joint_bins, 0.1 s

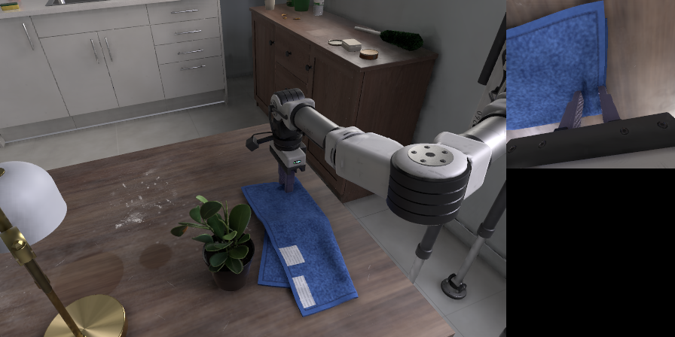R joints -23 89 97 113 93 84 90, 616 -253 768, 0 0 -100, -1 -100 1, 27. Torso joints 557. Camera 914 356 1321, -26 -76 -60, -94 35 -3

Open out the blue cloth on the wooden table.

128 128 128 129 129 127 127 38 128
